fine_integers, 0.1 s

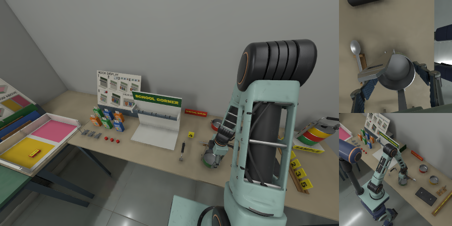R 384 -20 47, 0 -1 -100, -99 -14 0, 105. Base. Camera 0 156 740, 70 19 -69, 25 -97 0
38375,-2005,4650,23719,-20530,75,10531,0,0,0

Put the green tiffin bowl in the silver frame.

38364,-2005,4571,23705,-20512,58,13249,-15,17,0
